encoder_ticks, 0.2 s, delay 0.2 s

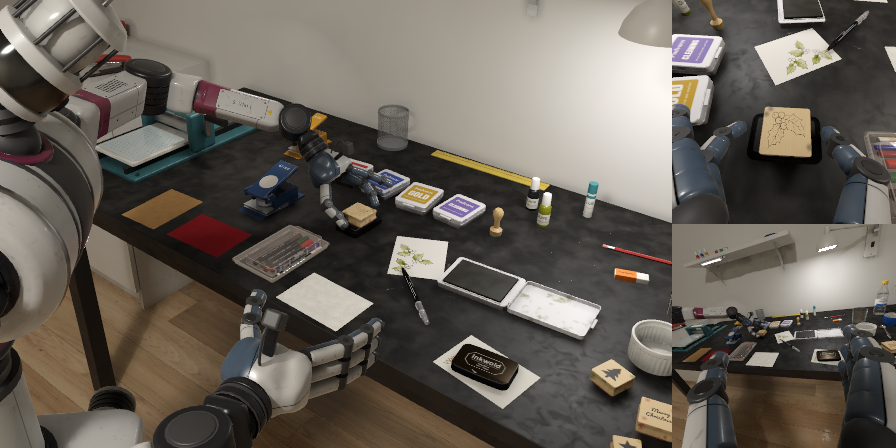R joints 140 94 62 128 -10 -26 11, 561 -231 273, 50 86 -7, 86 -51 -10, 126, tips 0 -75 145, 23 74 147, 0 74 147, -23 74 147. L joints 99 74 91 84 126 40 -150, 703 422 36, 53 -50 -68, -73 -68 -7, 87, tips 0 53 145, 23 -100 131, 0 -52 147, -23 -100 131. Torso joints 84. Camera 522 -868 795, 9 85 -52, 99 -10 0
3638,3115,2750,3500,1938,1756,2177,126,0,-75,145,23,74,147,0,74,147,-23,74,147,3170,2894,3080,3007,3478,2502,336,87,0,53,145,23,-100,131,0,-52,147,-23,-100,131,84

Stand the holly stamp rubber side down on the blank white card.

3638,3115,2750,3500,1938,1756,2177,126,0,-75,145,23,74,147,0,74,147,-23,74,147,3172,2893,3080,3007,3475,2502,340,64,0,41,145,23,-102,130,0,-41,147,-23,-103,130,84
